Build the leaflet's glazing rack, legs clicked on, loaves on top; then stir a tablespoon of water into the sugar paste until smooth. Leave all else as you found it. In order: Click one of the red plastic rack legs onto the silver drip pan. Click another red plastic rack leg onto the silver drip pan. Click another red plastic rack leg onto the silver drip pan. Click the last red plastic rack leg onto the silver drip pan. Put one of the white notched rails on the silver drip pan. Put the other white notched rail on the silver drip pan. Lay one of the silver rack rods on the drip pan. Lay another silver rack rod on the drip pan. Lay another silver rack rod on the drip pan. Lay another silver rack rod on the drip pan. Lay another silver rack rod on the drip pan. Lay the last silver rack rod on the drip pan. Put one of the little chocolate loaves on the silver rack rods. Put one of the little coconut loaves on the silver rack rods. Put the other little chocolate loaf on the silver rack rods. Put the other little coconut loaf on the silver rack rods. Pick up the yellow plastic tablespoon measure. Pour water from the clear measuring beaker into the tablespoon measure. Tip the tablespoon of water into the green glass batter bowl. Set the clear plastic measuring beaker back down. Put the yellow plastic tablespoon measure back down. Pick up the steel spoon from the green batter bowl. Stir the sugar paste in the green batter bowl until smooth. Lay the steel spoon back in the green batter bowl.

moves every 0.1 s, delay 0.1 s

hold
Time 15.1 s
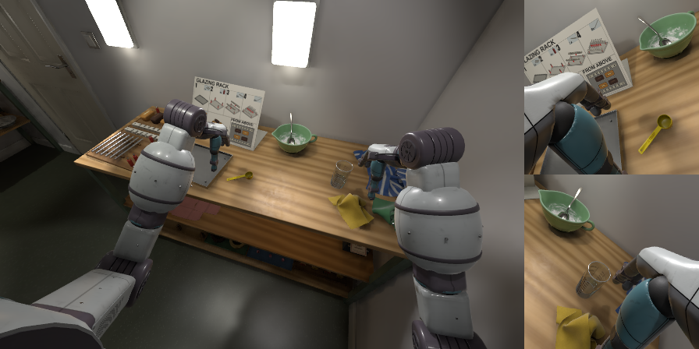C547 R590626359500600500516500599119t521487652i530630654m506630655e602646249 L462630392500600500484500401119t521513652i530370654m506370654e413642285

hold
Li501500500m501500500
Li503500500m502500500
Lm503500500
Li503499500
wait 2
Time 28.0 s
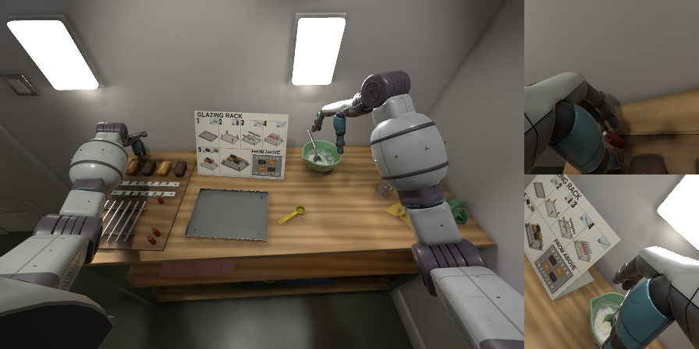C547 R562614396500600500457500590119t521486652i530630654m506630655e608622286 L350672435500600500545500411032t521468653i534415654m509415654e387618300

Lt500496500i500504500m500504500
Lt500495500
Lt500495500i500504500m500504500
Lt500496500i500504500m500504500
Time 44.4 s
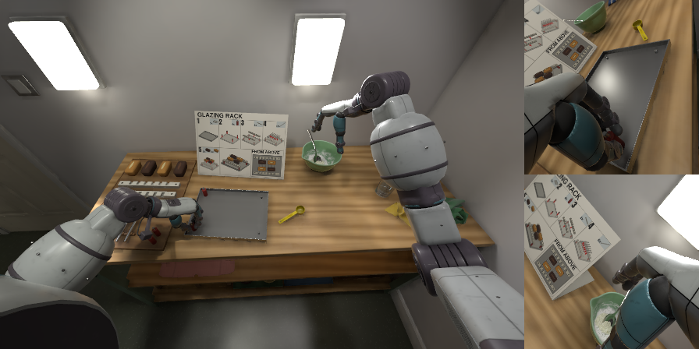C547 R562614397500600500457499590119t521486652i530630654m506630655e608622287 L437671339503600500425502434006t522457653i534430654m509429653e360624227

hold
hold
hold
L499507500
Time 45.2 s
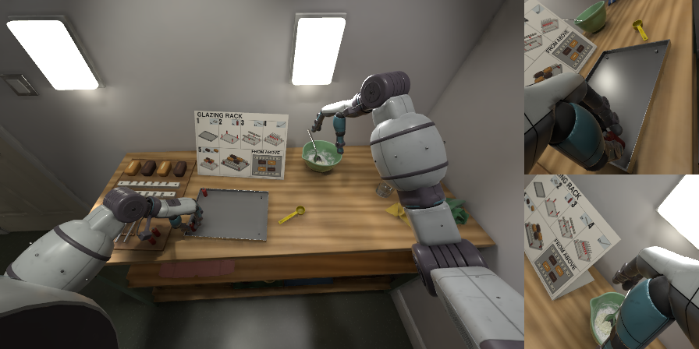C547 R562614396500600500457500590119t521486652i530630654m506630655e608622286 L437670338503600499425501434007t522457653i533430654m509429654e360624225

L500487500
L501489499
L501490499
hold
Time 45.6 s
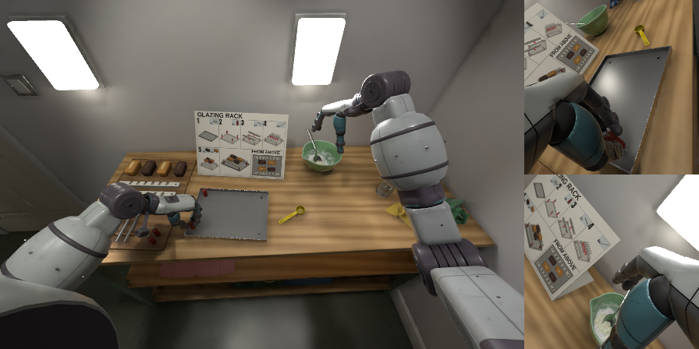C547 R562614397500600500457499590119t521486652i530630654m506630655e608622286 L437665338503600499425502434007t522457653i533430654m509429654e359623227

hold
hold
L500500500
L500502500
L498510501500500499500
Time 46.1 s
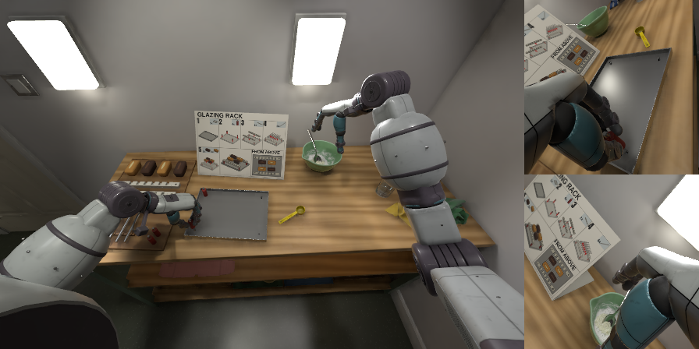C547 R562614397500600500457499590119t521486652i530630654m506630655e608622286 L437664339503600499425501434007t522457653i533430654m509429654e359623227

L496518502499500498500
L497518502
L499512501
L500507501
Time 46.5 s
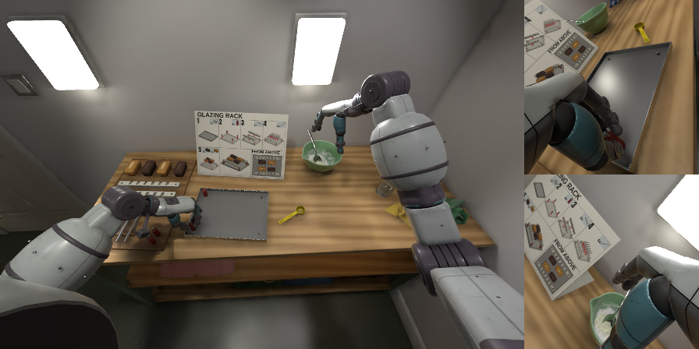C547 R562614397500600500457499590119t521486652i530630654m506630655e608622286 L436671339504600498425502434007t522457653i533430654m509429654e360624226

L499504501
hold
L499501499
L499501498
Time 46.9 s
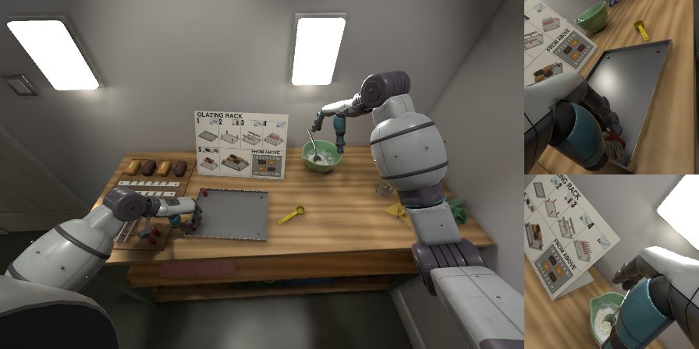C547 R562614397500600500457499590119t521486652i530630654m506630655e608622286 L436671340504600498425502434007t522457653i533430654m509429654e360624226

L500501498
L502501498
L503501498
L502501500
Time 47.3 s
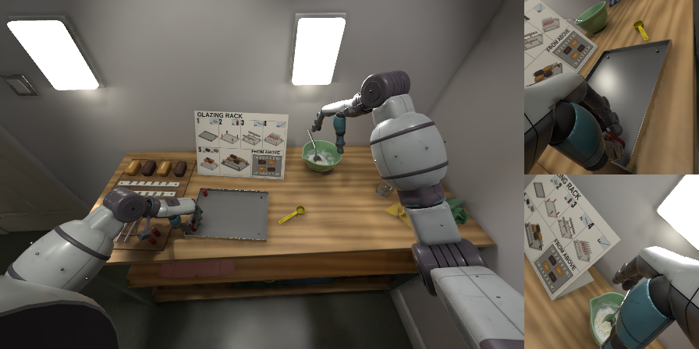C547 R562614397500600500457500590119t521486652i530630654m506630655e608622286 L437672339504600499425502434007t522457653i533430654m509429654e360624225

L501500501
L500500501
L499501501
L499503500
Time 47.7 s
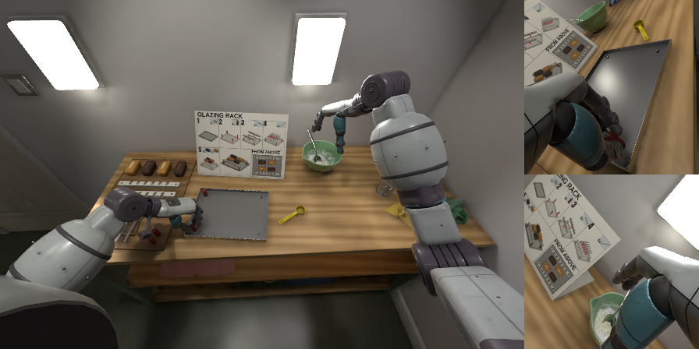C547 R562614397500600500457500590119t521486652i530630654m506630655e608622286 L437672339504600499425502434007t522457653i533430654m509429654e360625226

L500505499
L500507499
L500509499
L500509499
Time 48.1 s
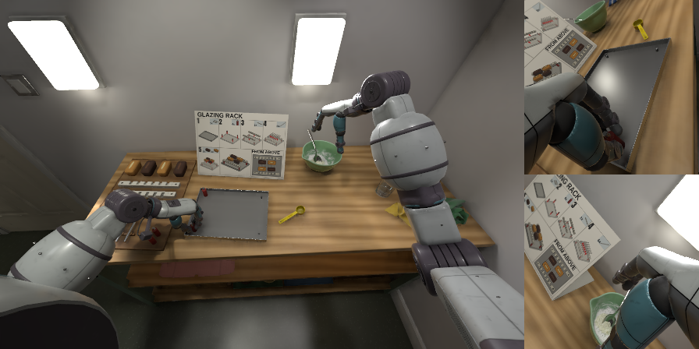C547 R562614397500600500457499590119t521486652i530630654m506630655e608622287 L437673340504600499425503434007t522457653i533430654m509430654e360625226

hold
hold
hold
L500504500
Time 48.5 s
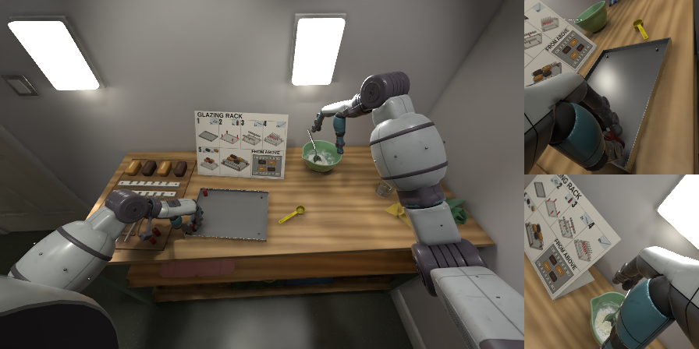C547 R562614397500600500457500590119t521486652i530630654m506630655e608622287 L437673340504600499425503434007t522457653i533430654m509430654e360625226

L500501500e502503500
L500500500
hold
hold
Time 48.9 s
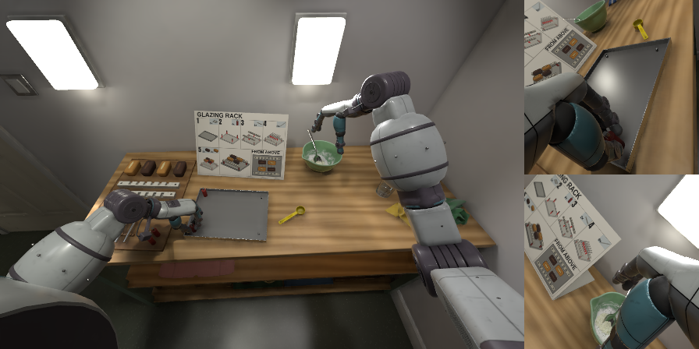C547 R562614396500600500457500590119t521486652i530630654m506630655e608622286 L437672339504600499425502434007t522457653i533430654m509429654e361625225

hold
L500502500t501488496i499506498m499506497
Lt500496499i500502499m500502499
L500503501t500501500i500499500m500499500
hold
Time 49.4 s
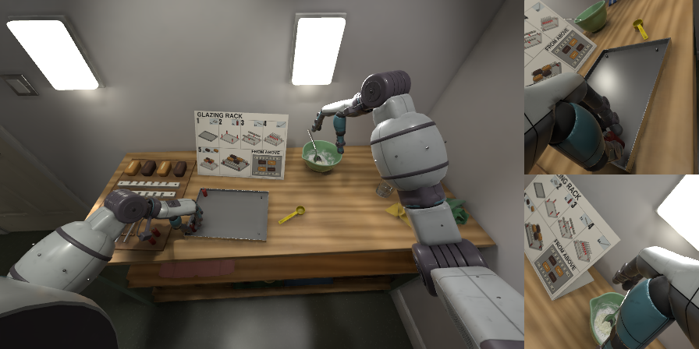C547 R562613396500600500457499590119t521486652i530630654m506630655e608622286 L437673339504600499425502434008t522458653i534429654m509429654e361625225

L500502500i500499500m500498500
Lt500501500i500499500
Lt500503500i500497500m500496500
Lt500507500i500491500m500491501
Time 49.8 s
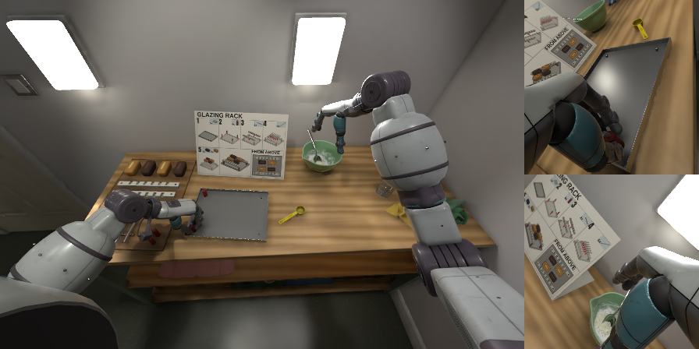C547 R562614396500600500457500590119t521486652i530630654m506630655e608622286 L437673339504600498425502434012t522460653i534428654m509427654e361625225

Lt500510500i500488500m500488501
L500498500t500511500i500488500m500488500
L500487500t499509500i500490500m500491500
L499473500t499504500
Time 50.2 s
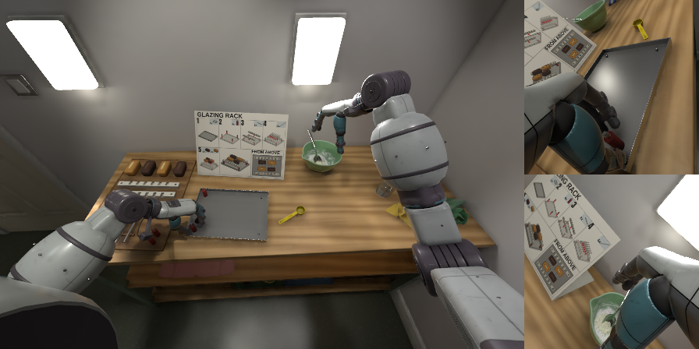C547 R562614396500600500457500590119t521486652i530630654m506630655e608622286 L437671339504600499425502434038t522472653i534413654m509413654e361625225

L495461499500501500500
L489456497500502501500e484480505
L476462496500505501500e481476500
L463474496500509501500e480474494
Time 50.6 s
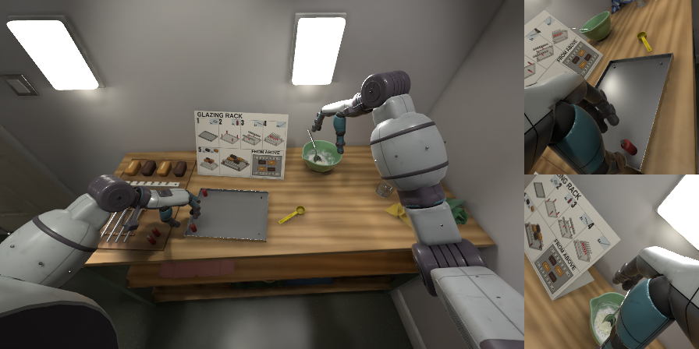C547 R562614397500600500457499590119t521486652i530630654m506630655e608622286 L434656339504600499424502435042t521473653i534410654m509411654e356620227

L454490493500511501500
L451498492501511502500
L451507492500511502500
L454512493500510502500
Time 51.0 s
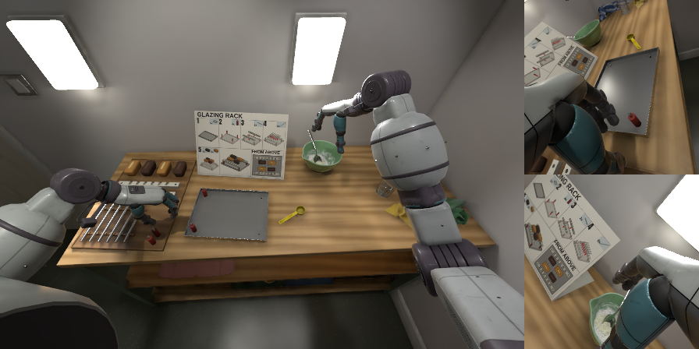C547 R562613396499600500457499590119t521486652i530630654m506630655e608622286 L412652335501600501414502449042t521473653i534410654m509411654e349609220

L468519497500507502500
L483525499
L494522500499501501500
L498512500
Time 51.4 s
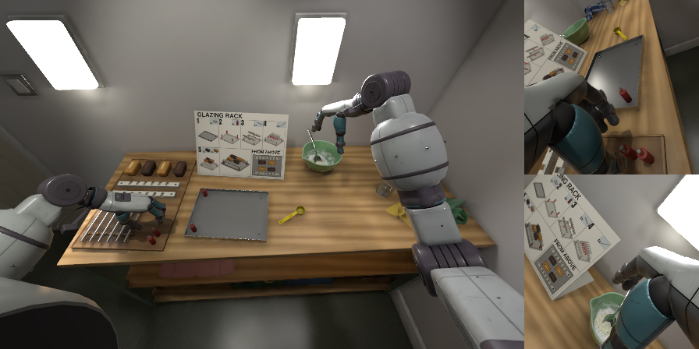C547 R562614396500600500457499590119t521486652i530630654m506630655e608622286 L404660334500600501411501455042t521473653i534410654m509411654e349608218

L500505500
L500502499
hold
hold
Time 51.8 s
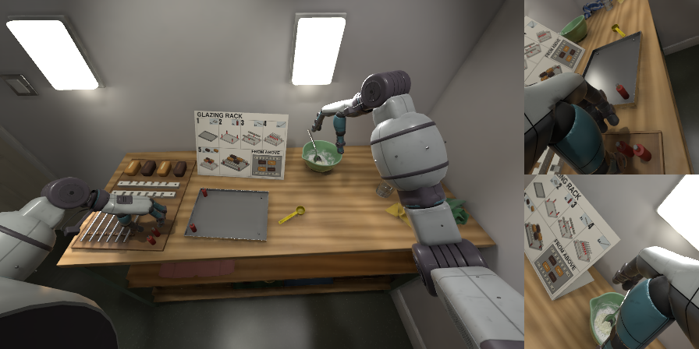C547 R562614396500600500457500590119t521486652i530630654m506630655e608622286 L403662334500600500411500455042t521473653i534410654m509411654e349609218

L499506500t500497500m500502500
L498512499t500496500i500504500m500504500
L498514499
L499513499
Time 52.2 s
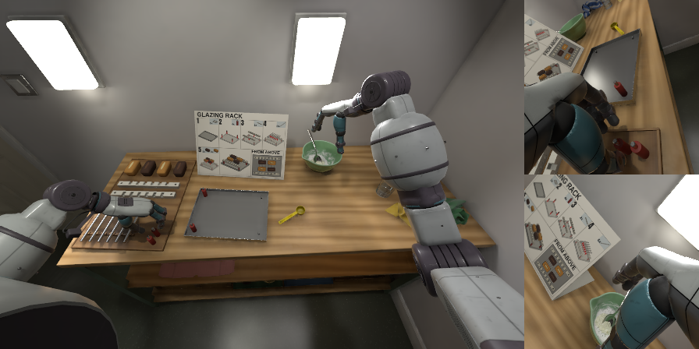C547 R562614396500600500457500590119t521486652i530630654m506630655e608622286 L403666334500600500411500455036t521470653i534413654m509414654e350610217

L499513500t500497499i500499500
L499514501t501492499i499502500m500504499
L500511501t500501500i500499500m500501500
L501508501t500497500i500502500m500502500
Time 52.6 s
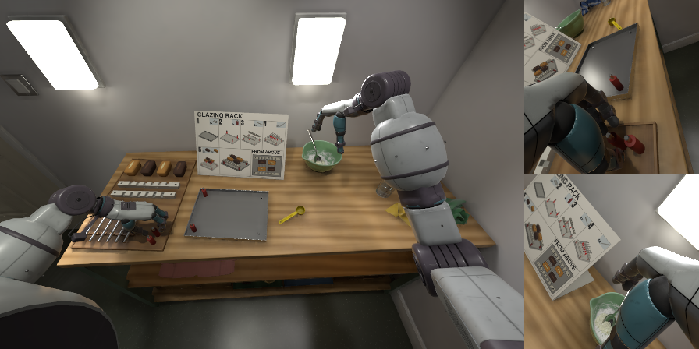C547 R562614396500600500457500590119t521486652i530630654m506630655e608622286 L402670334500600500411500455029t522465653i533414654m509417654e351611217

Lt500504501m500498501
hold
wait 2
Lt500496500i500502501m500504500
Lt500494500i500503501m500506500
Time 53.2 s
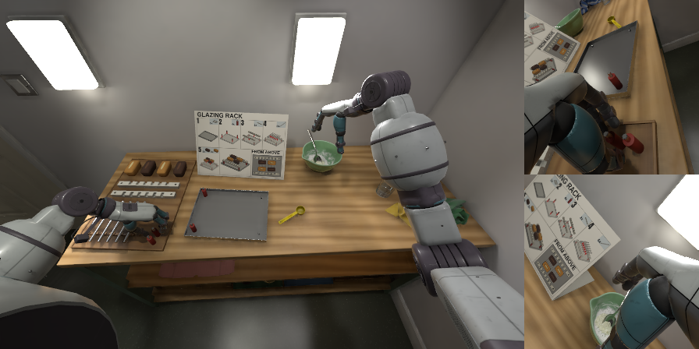C547 R562614396500600500457500590119t521486652i530630654m506630655e608622286 L403672334500600500411500455033t522468653i534415654m509415655e351612217

Li500505500
Lt500495500i500507500m500506500
Lt500495500i500507500m500506500
Lt499495500i500506500m500506500
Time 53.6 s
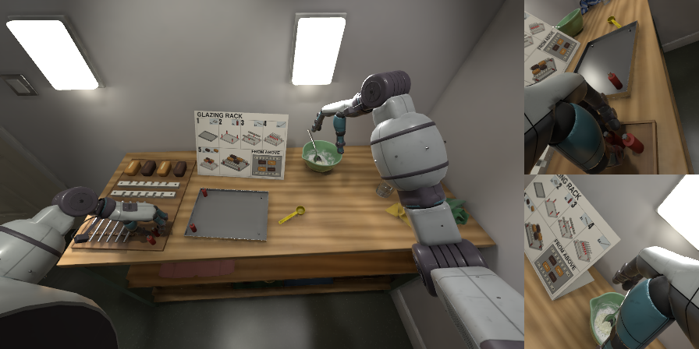C547 R562614396500600500457500590119t521486652i530630654m506630655e608622286 L403672334500600500411500455019t522462653i534422655m509423655e351612217

Lt499495500i500507500m500506500
Lt500495500i500506500m500506500
Lt500499499i500502499m500501499
Lt501492497i499503498m500503497
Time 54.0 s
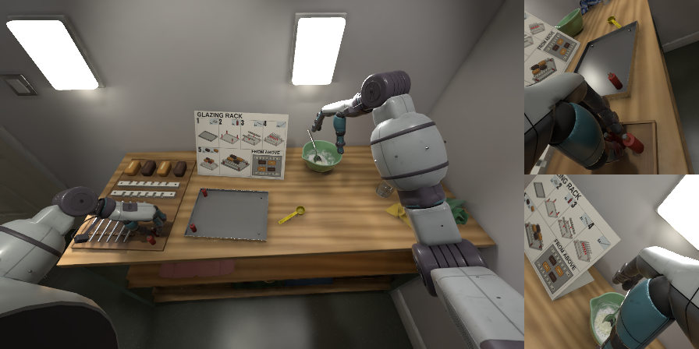C547 R562614396500600500457500590119t521486652i530630654m506630655e608622286 L403672334500600500411500455010t521458654i534428656m509429656e351612217

Lt502485495i499506497m499506496
Lt502481494i498508497m499508496
Li498509497m499508497
Lt502484495
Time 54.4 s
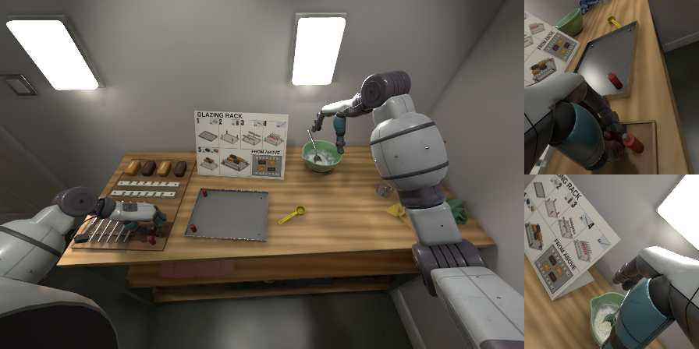C547 R562614396500600500457500590119t521486652i530630654m506630655e608622286 L403672334500600500411500455007t521456653i534428655m509429654e351612217

L500493500
L499481499
L503465499
L511450499
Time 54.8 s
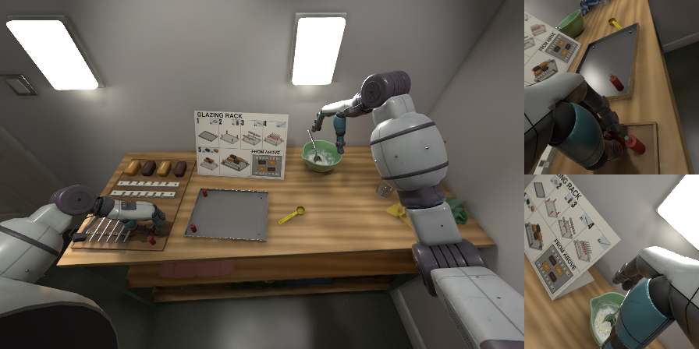C547 R562614396500600500457500590119t521486652i530630654m506630655e608622286 L402668334500600500411500455007t521456653i534428655m508429654e350611217

L526450500
L545462500
L559478500e499500527
L565487501e502505532
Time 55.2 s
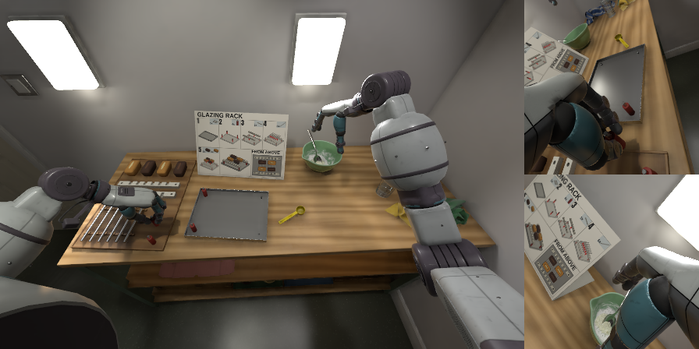C547 R562614396500600500457500590119t521486652i530630654m506630655e608622286 L416649334499600500411500455007t521456653i534428655m508430654e347606225

L567493501e507510536
L568497501e513517538
R500498500500500500500 L568498502e521526539
L567500502e529534539
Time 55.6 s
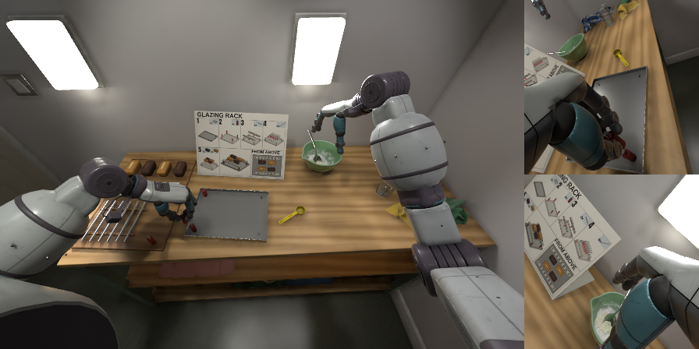C547 R562614397500600500457500590119t521486652i530630654m506630655e608622286 L440646334499600500411499455007t521456653i534428655m508430654e349609237

L567502502e537539538
L568503501e544541536
L569505501e550541534
L568508503e554539533
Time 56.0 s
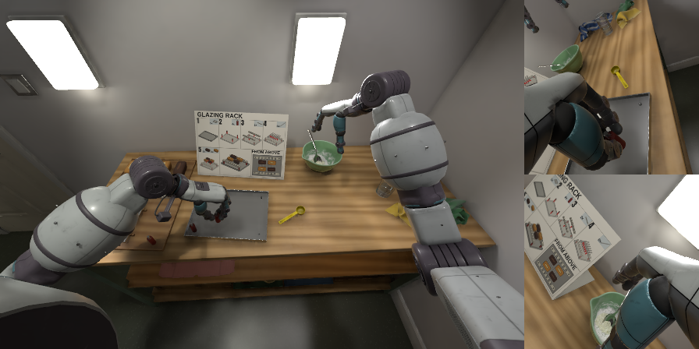C547 R562613397500600500457500590119t521486652i530630654m506630655e608621286 L471647335499600500411499455007t521456653i534428655m508430654e369629257

L564513504e553535527
L557523502e548530515
L541530500
L520530499
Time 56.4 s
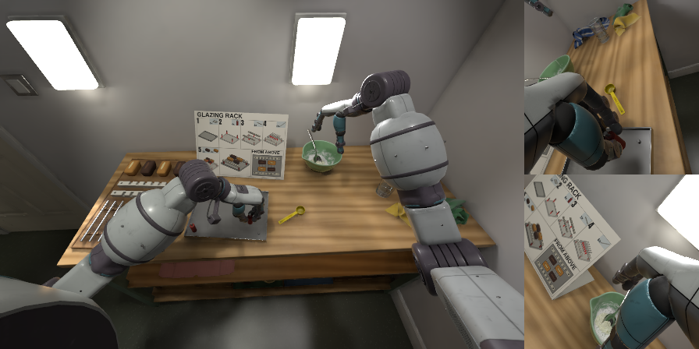C547 R562614396500600500457500590119t521486652i530630654m506630655e608621286 L497655336499600499411499455007t521456653i534428655m508430654e388641265

L504525498
L497517497
L498508498t501484495m500506498
L499504499
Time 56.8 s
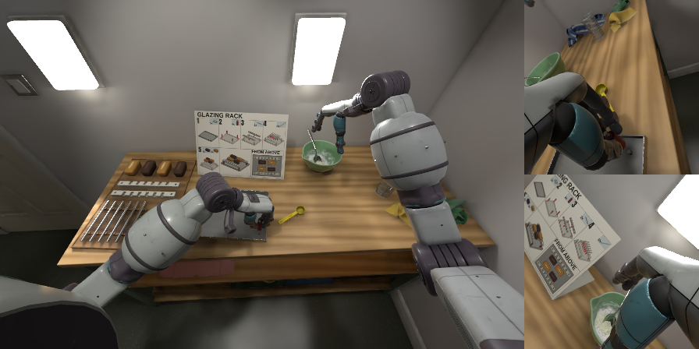C547 R562614397500600500457500590119t521486652i530630654m506630655e608622286 L500663336500600500411500455006t522456653i534428655m508430654e389643263

hold
hold
hold
L498509500499500498500
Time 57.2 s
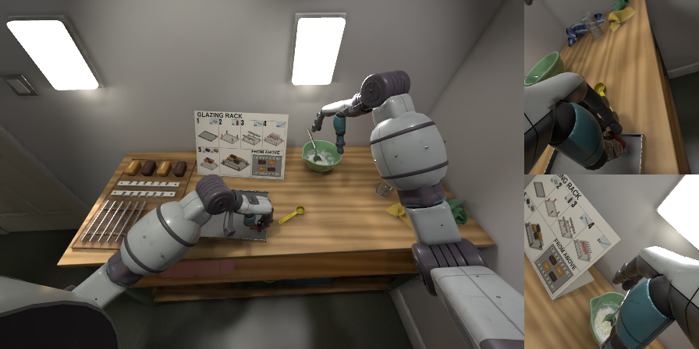C547 R562614397500600500457500590119t521486652i530630654m506630655e608621286 L499664336500600500411500455007t521455653i534428655m509429655e389643262

L497517501498500498500
L497517500498500498500
L499510500
L500505500
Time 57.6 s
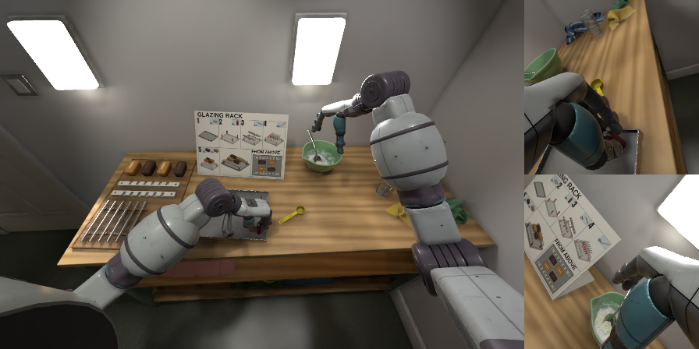C547 R562614396500600500457500590119t521486652i530630654m506630655e608621286 L498669336502600498411501455006t521455653i534428655m509429655e388643259

L500503500
L498502499
L498502498
L498501497
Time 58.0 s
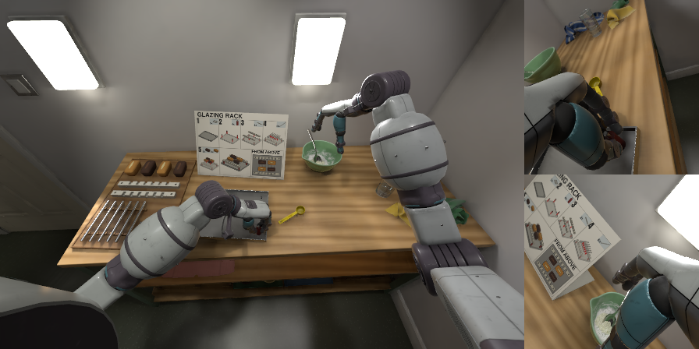C547 R562614397500600500457500590119t521486652i530630654m506630655e608621286 L498671336503600498411501455007t521455653i534428655m509429655e387643258

L499501497
L501501498
L502502498
L502502499
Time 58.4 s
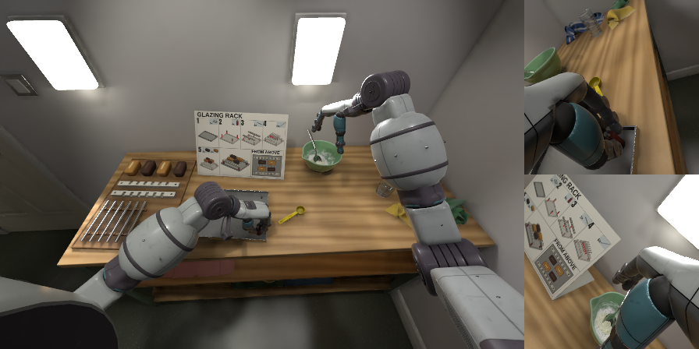C547 R562614397500600500457500590119t521486652i530630654m506630655e608622286 L498671335503600499411502455007t521455653i534428655m509429654e387643258

L502502500
L500501501
L499501501
L499502500
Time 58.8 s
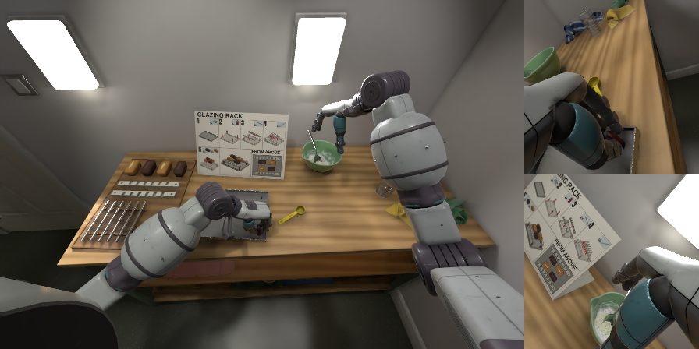C547 R562614396500600500457500590119t521486652i530630654m506630655e608621286 L499671336502600498411501455006t521455653i534428655m509429655e388643258

L500504499
L500506499
L500508499
hold
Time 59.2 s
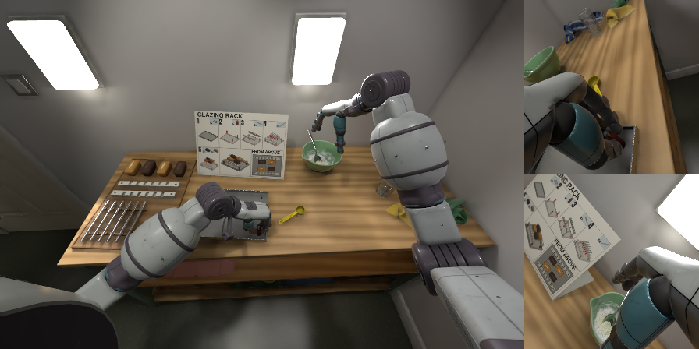C547 R562614397500600500457500590119t521486652i530630654m506630655e608621286 L499672336503600499411502455006t521455653i534428655m509429654e388643258

L500507499499500501500
hold
hold
L500503499
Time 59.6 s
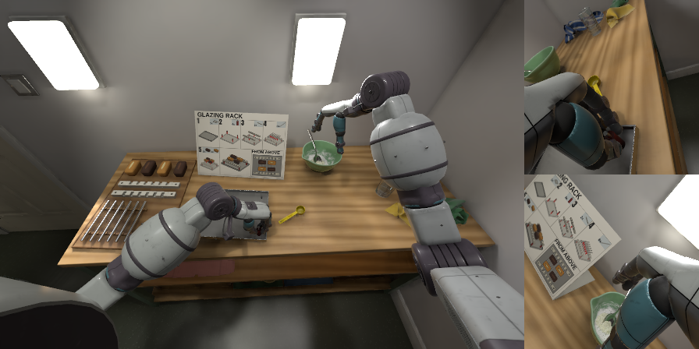C547 R562614397500600500457500590119t521486652i530630654m506630655e608622287 L499672336502600498411501455006t521455653i534428654m509429654e388643258

L500500499
hold
L500500499
hold
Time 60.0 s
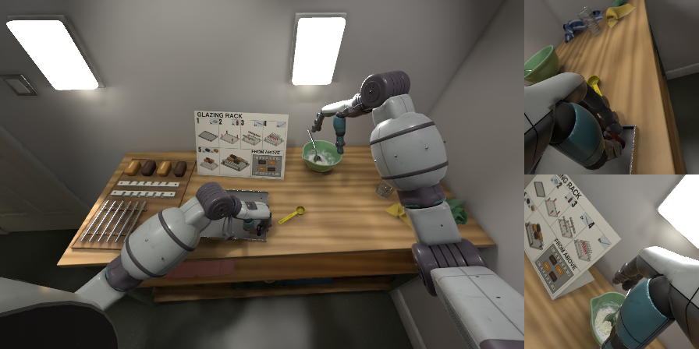C547 R562614396500600500457500590119t521486652i530630654m506630655e608621286 L499672335502600498411501455006t521455653i534428655m509429655e388643258

hold
L500501499t500489496i499508497m500506497
L500502498t500496499i500503499m500502499
Lt500501500i500499500m500499500
hold
Lt500501500i499499500m500499500
Lt500501500i499499500m500499500
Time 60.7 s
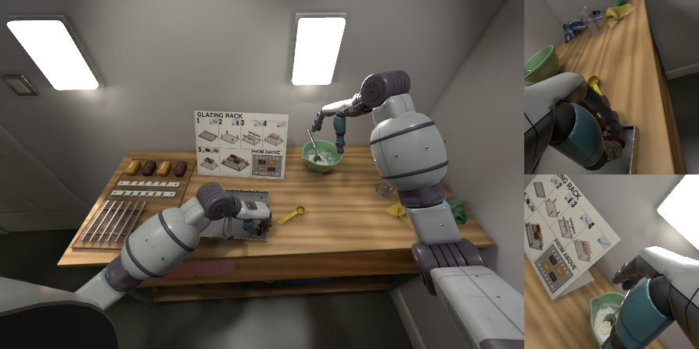C547 R562614397500600500457500590119t521486652i530630654m506630655e608621286 L499672335502600498411501455010t521457653i534426655m508428654e388643258

Lt500503500i500497500m500496500
R500500500 Lt500507500i500493500m500491501
Lt500510500i500489499m501486500
L501498500t501511500i500489500m501485500
L501486500t501510500i500491500m501490500e502500504
